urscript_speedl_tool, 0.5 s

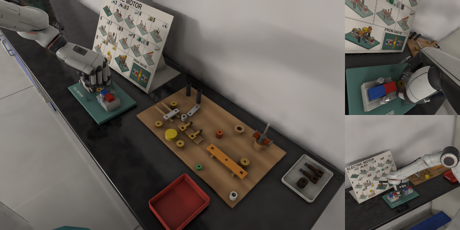R -285 561 675, 4 100 -7, 100 -4 -7, 9, tips 21 44 176, 23 86 177, 9 64 89, -14 61 79, -32 59 72. Base. Camera 606, -1 73 69, 100 1 0

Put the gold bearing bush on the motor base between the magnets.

speedl(in_tool([-0.008, 0.003, -0.082, 0.00, 0.00, 0.00]), a=5)
rq_move(226)
set_thumb([-0.001, -0.008, 0.000])
set_index([-0.002, 0.009, 0.000])
set_middle([-0.001, 0.001, 0.006])
set_ring([0.000, -0.003, 0.004])
set_little([-0.002, -0.002, 0.003])
set_base([0.000, 0.000, 0.000])
